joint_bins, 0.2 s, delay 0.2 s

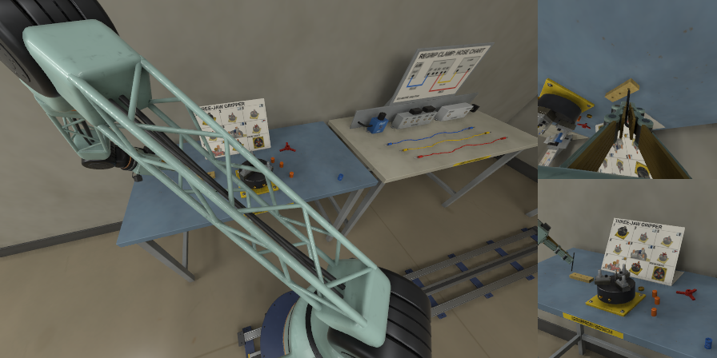R joints -45 54 88 -52 59 128, 791 436 107, 41 -55 -73, 75 66 -7, 6. Torso joints 167. Camera 56 189 745, 65 -17 -74, -26 -97 0

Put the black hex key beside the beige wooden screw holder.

126 131 130 120 132 142 0 128
